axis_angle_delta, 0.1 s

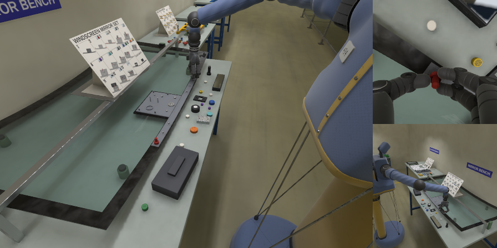R 679 -736 71, 0 1 -100, -48 87 1, 10, tips 0 -19 158, 15 14 160, -15 13 160. Base. Camera 444 540 701, 17 -76 -63, -98 -22 0

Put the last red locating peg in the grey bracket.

position: 0.1 -0.1 -0.3; rotation: -0.67 -0.07 -0.74 0.7; gripper: 0.0; thumb: 0.0 0.2 -0.1; index: 0.0 -0.3 -0.1; middle: 0.0 -0.3 -0.1
base: 0.0 0.0 0.0
